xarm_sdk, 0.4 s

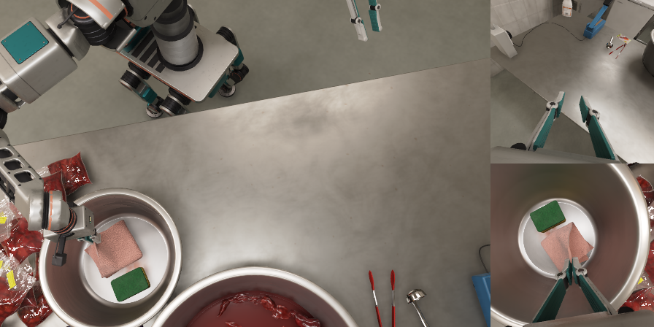R 367 -752 121, 13 -10 -99, -69 -72 -1, 2. L 685 93 303, 63 -22 -74, -33 -94 0, 36. Camera 748 -588 1219, -14 21 -97, 83 55 0
right.set_servo_cartesian([366.9, -751.9, 120.9, -179.2, -9.3, -44.1])
right.set_gripper_position(14)
left.set_servo_cartesian([685.5, 92.6, 302.8, -180.0, -42.2, -19.5])
left.set_gripper_position(213)

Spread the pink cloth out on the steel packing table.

right.set_servo_cartesian([398.4, -745.1, 212.0, -178.3, -26.8, -35.4])
right.set_gripper_position(0)
left.set_servo_cartesian([685.5, 92.5, 302.7, -179.9, -42.3, -19.6])
